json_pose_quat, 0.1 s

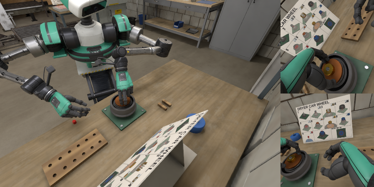R 498 -127 994, -7 74 -67, 100 10 0, 28, tips 15 25 125, 23 68 126, 6 68 126, -10 41 66, -21 39 60. L 480 53 970, 0 0 -100, -99 17 0, 58, tips 15 -10 124, 23 -83 126, 6 -83 125, -10 -40 66, -21 -39 60. Base. Camera 986 -66 1471, -67 29 -68, 40 92 0
{"right": {"position": [0.498, -0.127, 0.994], "rotation": [0.301, -0.615, -0.677, -0.272], "gripper": 0.028, "thumb": [0.015, 0.025, 0.125], "index": [0.023, 0.068, 0.126], "middle": [0.006, 0.068, 0.126], "ring": [-0.010, 0.041, 0.066], "little": [-0.021, 0.039, 0.060]}, "left": {"position": [0.480, 0.053, 0.970], "rotation": [0.000, 0.645, -0.764, 0.001], "gripper": 0.058, "thumb": [0.015, -0.010, 0.124], "index": [0.023, -0.083, 0.126], "middle": [0.006, -0.083, 0.125], "ring": [-0.010, -0.040, 0.066], "little": [-0.021, -0.039, 0.060]}, "base": [0.000, 0.000, 0.000]}

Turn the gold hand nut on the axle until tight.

{"right": {"position": [0.498, -0.128, 0.994]}, "left": {"gripper": 0.050, "thumb": [0.015, -0.014, 0.124], "index": [0.023, -0.079, 0.126], "middle": [0.006, -0.078, 0.125], "ring": [-0.010, -0.041, 0.065]}}
